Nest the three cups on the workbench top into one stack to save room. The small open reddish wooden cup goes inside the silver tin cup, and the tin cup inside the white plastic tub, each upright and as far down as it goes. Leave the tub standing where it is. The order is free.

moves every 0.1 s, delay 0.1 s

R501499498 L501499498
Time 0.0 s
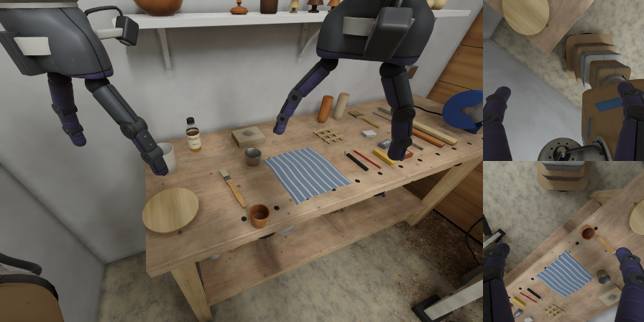C540 R531534307500600500409500541126t500426646i500574647e552480242 L459537303500600500591500459126t500575646i500426647e408476281

R501501498 L501501498
R501508498e500510502 L501507498e501509501
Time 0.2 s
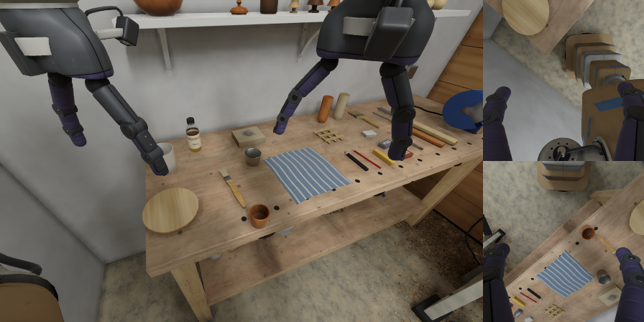C540 R531535307500600500409500541126t500426646i500574647e552480242 L459537303500600500591500459126t500575646i500426647e408476281

R500516498e500519502 L500515498e501517500
R501522498e500523502 L500522498e500522501
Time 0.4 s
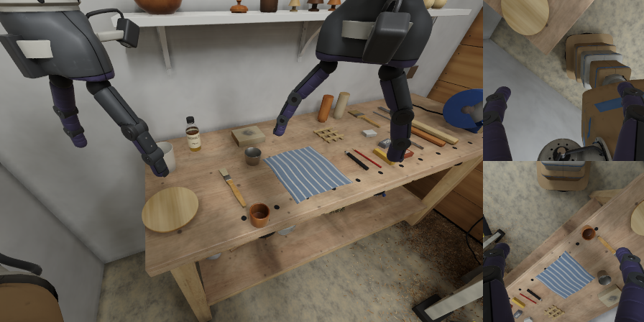C540 R531535307500600500409500541126t500426646i500574647e552480242 L458537303500600500591500459126t500575646i500426647e408477281

R501526498e500522501 L501526499e497524504
R501523498e501522502 L501524499e499523503
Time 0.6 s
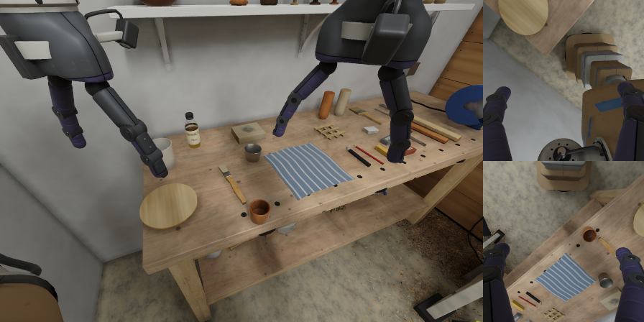C540 R531536307500600500409500541126t500426646i500574647e552480242 L458538303500600500591500459126t500575646i500426647e407477281

R500521499e500522502 L501521498e500522502
R501519498e500522502 L501519498e500521500
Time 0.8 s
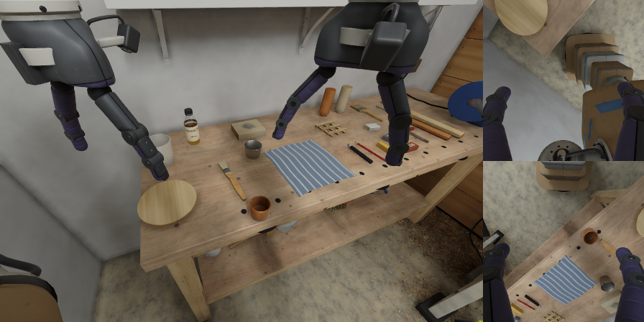C540 R531536307500600500409500541126t500426646i500574647e552479241 L458539303500600500591500459126t500575646i500426647e407476281

R501519498e500522502 L501519498e500521500
R501517498e500521502 L501517498e502519499
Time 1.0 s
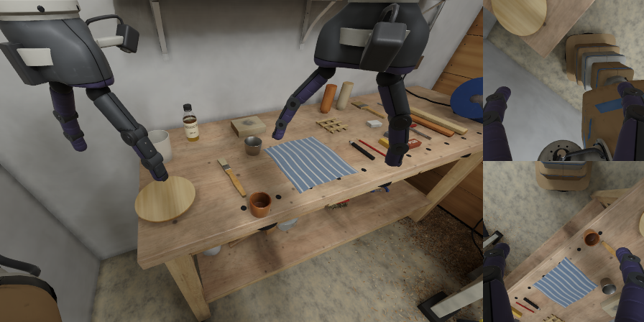C540 R531536306500600500409500541126t500426646i500574647e552479241 L458538303500600500591500459126t500575646i500426647e407476281

R500512498e500520502 L500512498e504516496
Re500512501 Le503509496
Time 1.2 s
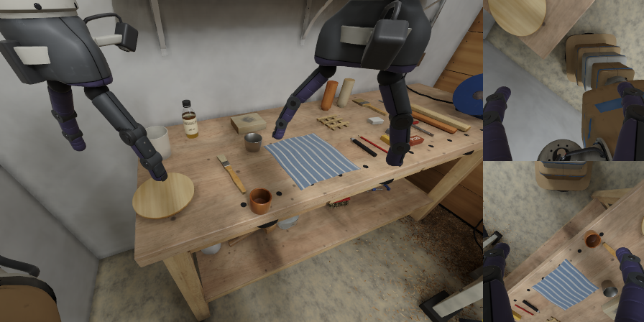C540 R531535306500600500409500541126t500426646i500574647e552480241 L458537302500600500591500459126t500575646i500426647e407477280

hold
hold
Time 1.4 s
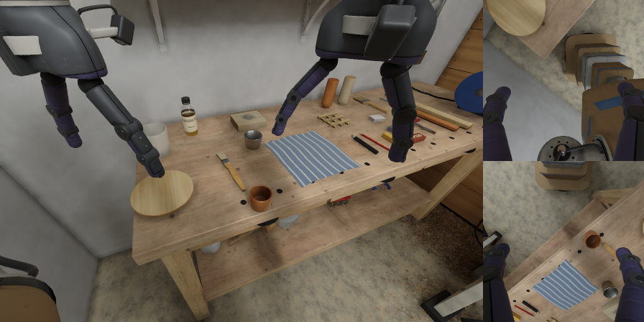C540 R531534306500600500409500541126t500426646i500574647e552479241 L458536302500600500591500459126t500575646i500426647e407476279

hold
hold
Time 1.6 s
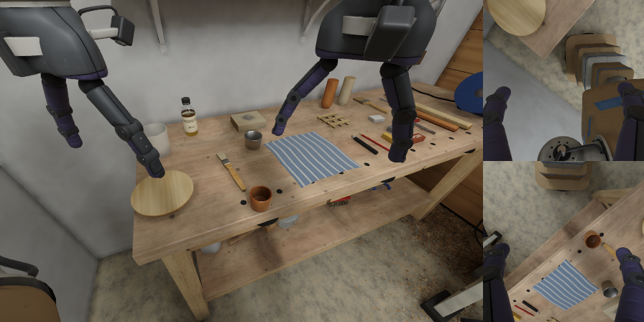C540 R531534306500600500409500541126t500426646i500574647e552480241 L458537302500600500591500459126t500575646i500426647e407476279

L501499498
L501498499501500499500
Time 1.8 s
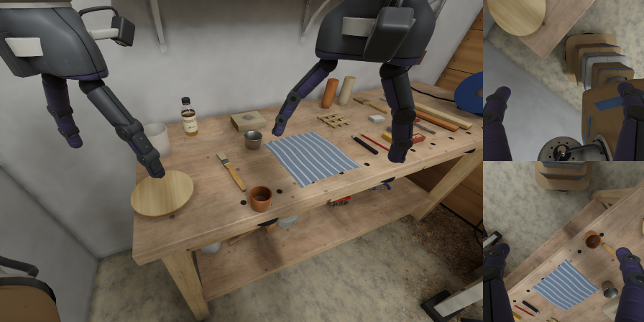C540 R531534306500600500409500541126t500426646i500574647e552480241 L458537302500600500591500459126t500575646i500426647e407476279

L499497502501499497500
L497495507501497494500
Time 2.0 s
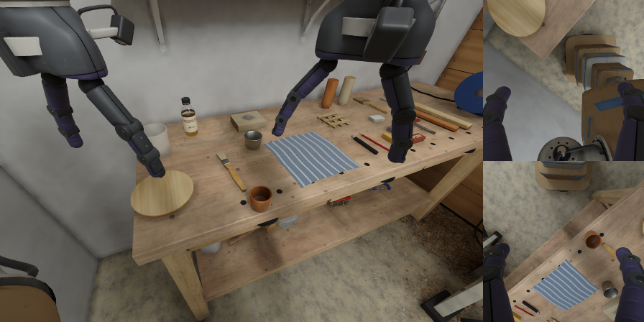C540 R531534306500600500409500541126t500426646i500574647e552480241 L458536303502600501592498460126t500575646i500426647e406477279

L495493512502496492500e486507497
L493491517503495489500e481509494
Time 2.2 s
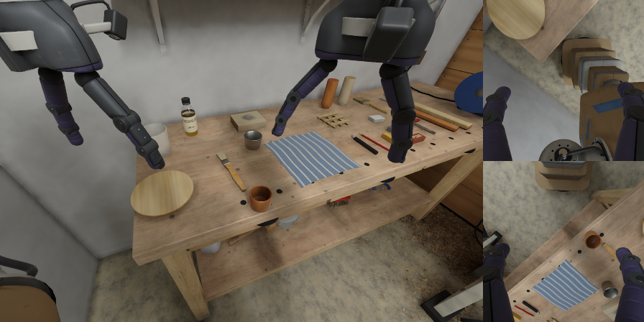C540 R531534306500600500409500541126t500426646i500574647e552480241 L456535307510599502593491463126t500575646i500426647e403478279

L491489520503493486500e476514495
L488488524504493484500e472518497
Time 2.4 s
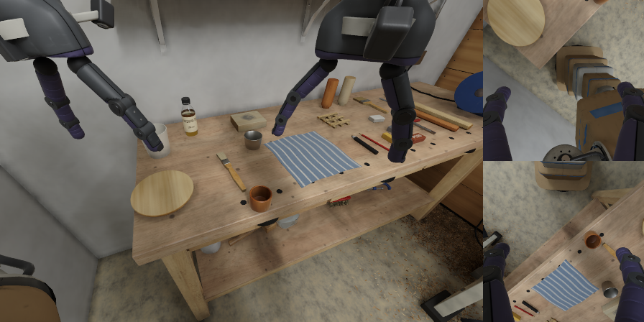C540 R531534306500600500409500541126t500426646i500574647e552480241 L455533310518598504593484467126t500575646i500426647e398481277

L483489529505492481500e468523497
R501499498 L479491533505491480500e466529498
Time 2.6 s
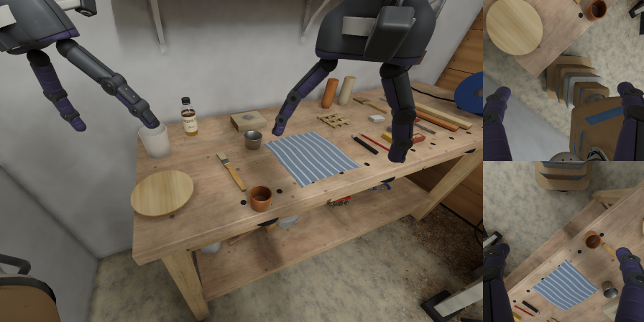C540 R531534306500600500409500541126t500426646i500574647e552480241 L452531317532594508592472472126t500575646i500426647e391486277

L476494536505490479500e467534500
L474498539504490477500e467540503
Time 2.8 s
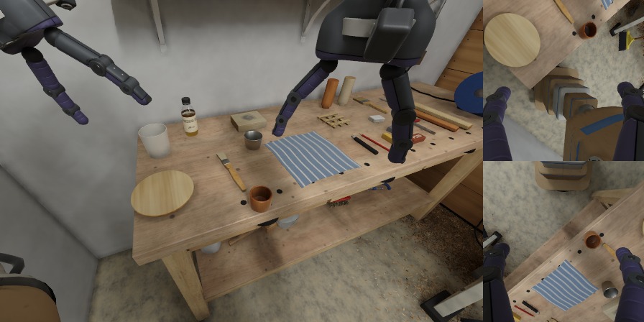C540 R531534306500600500409500541126t500426646i500574647e552480241 L447529325546588514588458477126t500575646i500426647e384494277

L473505541504491477500e470545506
L474513544503491478500e474550511
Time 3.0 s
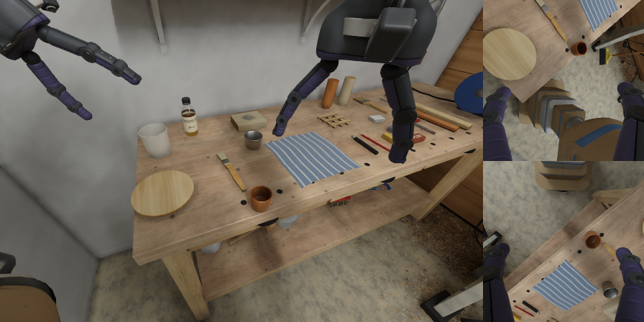C540 R531534306500600500409500541126t500426646i500574647e552479241 L441530335560578519580443481126t500575646i500426647e377503278

L480522545502491479500e480552516
L488531547501492480500e486555522
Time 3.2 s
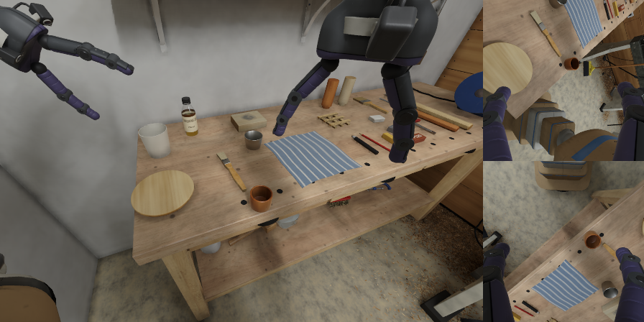C540 R531534306500600500409500541126t500426646i500574647e552479241 L437535345571567523570430486126t500575646i500426647e373514281

L498539546500494483500e494555527
L511546547499496485500e503553534
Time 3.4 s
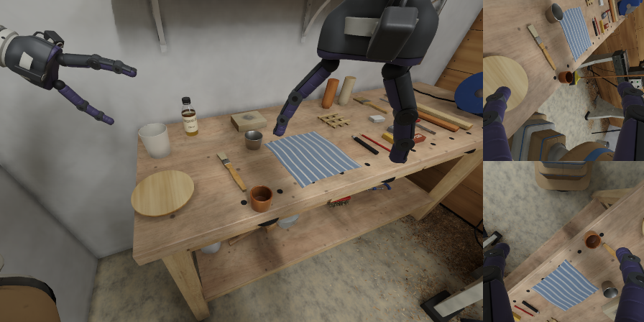C540 R531534306500600500409500541126t500426646i500574647e553479241 L436543355578557526561421489126t500575646i500426647e371526287

L526549545499499489500e513549538
L541551541499501493500e522543542
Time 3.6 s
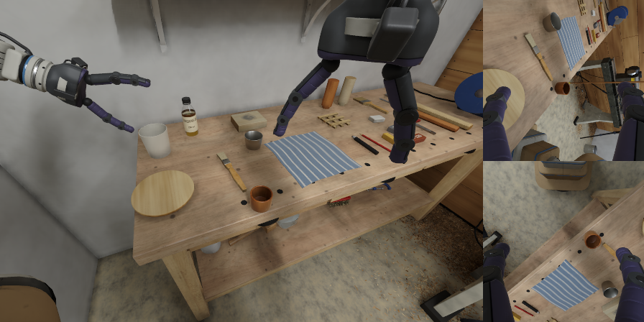C540 R531534306500600500409500541126t500426646i500574647e553479241 L441554365583550525553416490126t500575646i500426647e374537295

L553551536499502497500e529535543
L563547529500504501500e535524542
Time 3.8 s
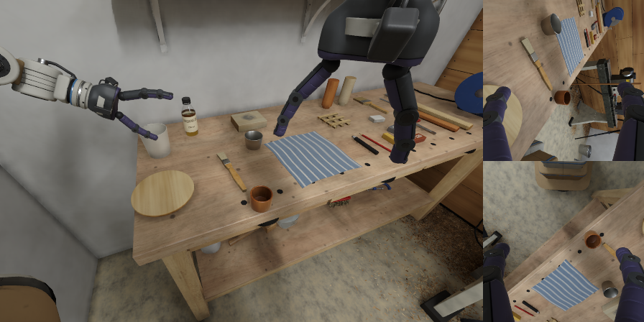C540 R531534306500600500409500541126t500426646i500574647e553479240 L456568374585548522550414490126t500575646i500426647e380545304

L568543522502506505500e541515543
L571540518505508509500e548508541
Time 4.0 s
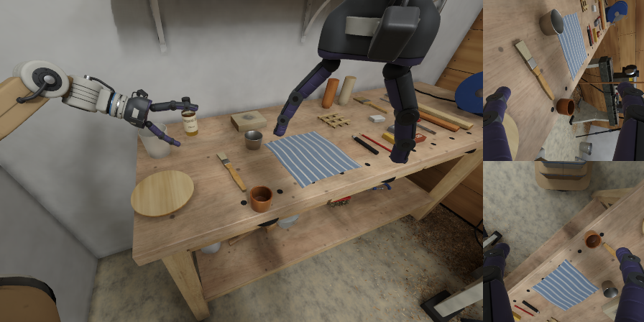C540 R531534305500600500409500541126t500426646i500574647e552479240 L470577379584551517553417486126t500575646i500426647e389548313

L568534513508508513500e549499536
L564528510511508516500e550491531
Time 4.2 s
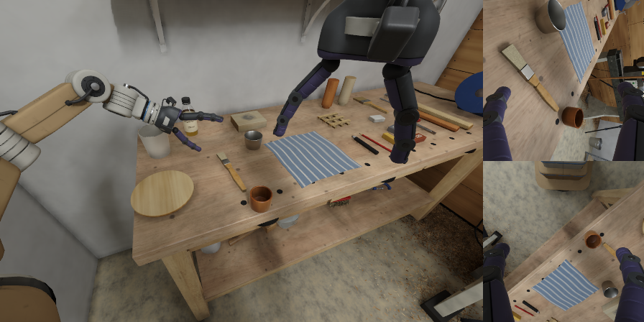C540 R531534305500600500409500541126t500426646i500574647e552479240 L481583381581556515558422479126t500575646i500426647e399548321

L556521509513508517500e550485526
L548514511516508518500e550481521
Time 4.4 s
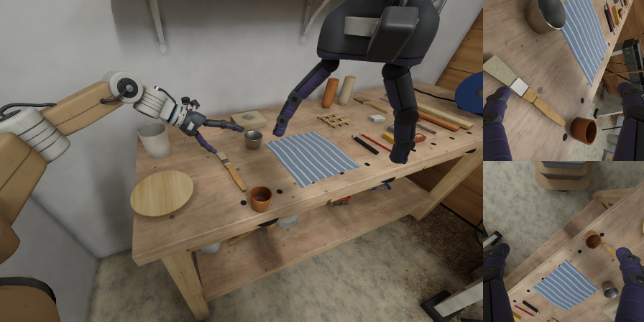C540 R531534305500600500409500541126t500426646i500574647e552479240 L493589383575565515565431468126t500575646i500426647e410545327

L539507513518507518500e546477515
L530501514518505518500e542475511
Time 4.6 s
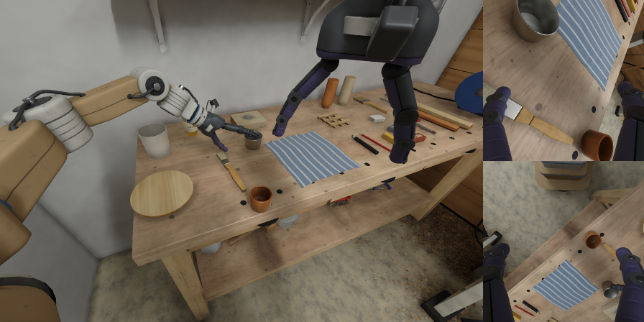C540 R531534305500600500409500541126t500426646i500574647e552479240 L503591388565573521573449454126t500575646i500426647e419540330

L524495516519504518500e541475506
L518490517519504516500e536475502
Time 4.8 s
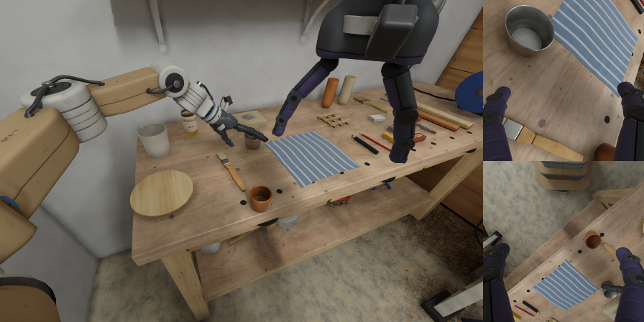C540 R531534305500600500409500541126t500426646i500574647e552479240 L506591391558577527576461447126t500575646i500426647e428535331

Re499502503 L513487517518503515500e532478500
L509484516516502513500e527482498
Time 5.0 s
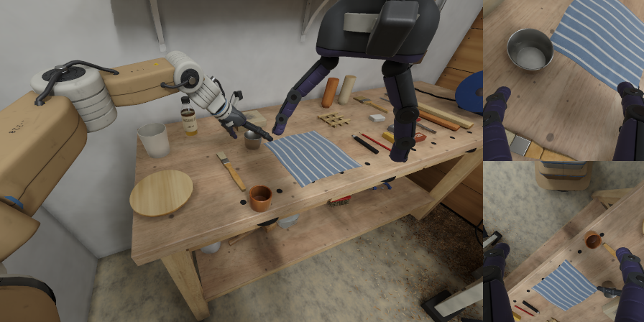C540 R531534305500600500409500541126t500426646i500574647e551479240 L509588395550579536578477441126t500575646i500426647e434529331

L507482514515502511500e522483497
L505485511512501508500e520488498
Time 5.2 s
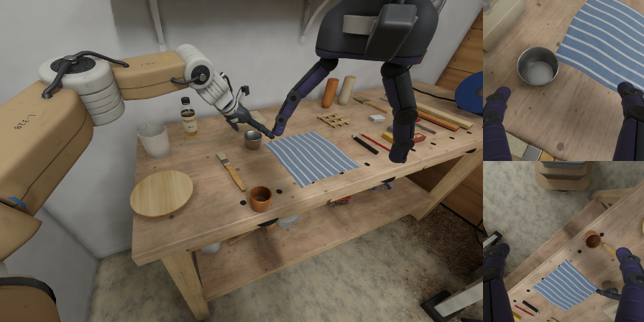C540 R530534305500600500409500541126t500426646i500574647e551479240 L510586399545578543578490438126t500575646i500426647e438526331

L504487508509501506500e515493498
L502492504505500504500e510496498
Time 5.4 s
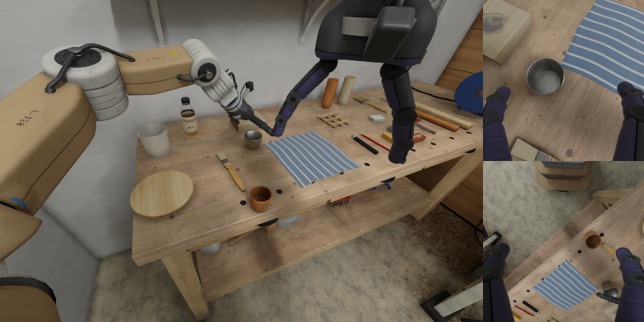C540 R530534305500600500409500541126t500426646i500574647e551479240 L511583402541577549577499437126t500575646i500426647e441524330

L501495501502500501500
L501497499501500500500
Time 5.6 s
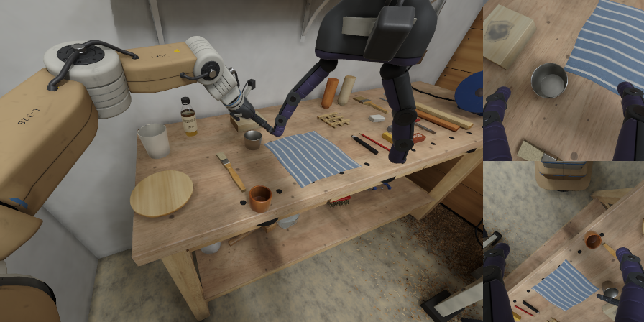C540 R530534305500600500409500541126t500426646i500574647e551479240 L511582402541577549577500437126t500575646i500426647e442523330

hold
hold
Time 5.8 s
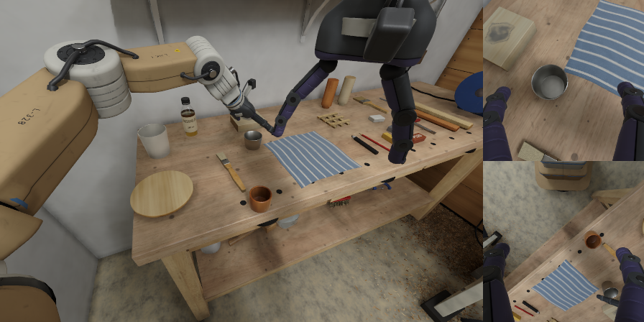C540 R530534305500600500409500541126t500426646i500574647e551479240 L511582402541577550578500437126t500575646i500426647e442523330

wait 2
L500498497
L500497496
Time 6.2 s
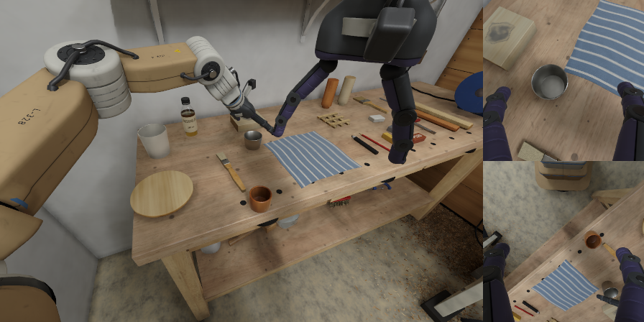C540 R530534305500600500409500541126t500426646i500574647e551479240 L511582402541577550578500437126t500575646i500426647e442523330

hold
L501497497
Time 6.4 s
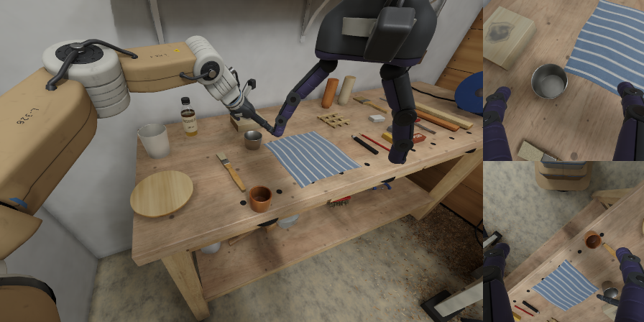C540 R530534305500600500409500541126t500426646i500574647e551479240 L511582401541577550578500437126t500575646i500426647e441523330

hold
hold
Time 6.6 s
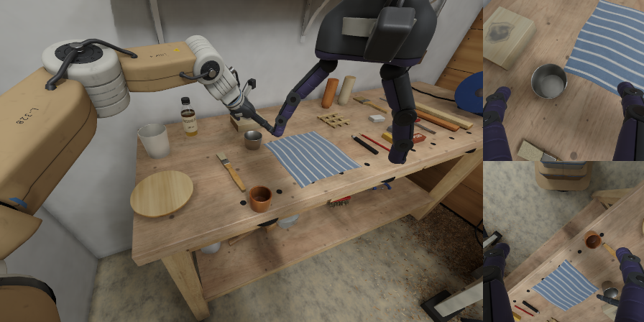C540 R530534305500600500409500541126t500426646i500574647e551479240 L511582401541577550578500437126t500575646i500426647e442523330

L501502499t500496500i500505500
L503507501t500489500i500511500
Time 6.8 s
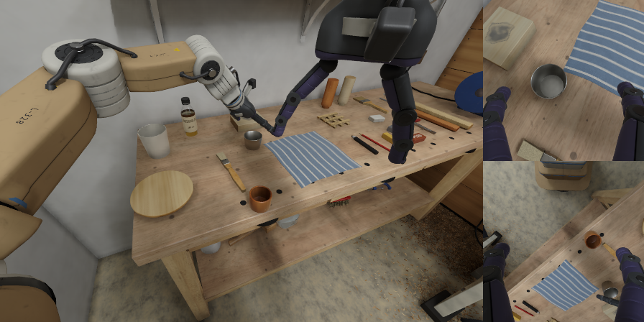C540 R530534305500600500409500541126t500426646i500574647e551479240 L511582401541577550578500437126t500574646i500427647e442523330

L505511502t500488500i500512500
L506513503t500490500i500511500
